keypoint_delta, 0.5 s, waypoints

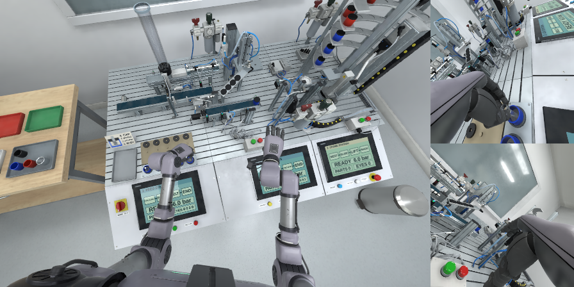R 255 675 281, 27 80 53, 11 -57 81, 96, tips 15 -12 123, 26 105 124, 5 106 125, -16 106 122, -40 102 103. L -149 807 231, 1 100 2, -67 2 -75, 12, tips 15 -34 125, 22 -61 125, 5 -61 125, -12 -42 58, -28 -40 52. Base. Camera 886, 0 93 36, 100 0 0

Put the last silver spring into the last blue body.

R500500500 L500510500508500508492500490t501493498i500504499m500503499r500500500l500500501 B500500500
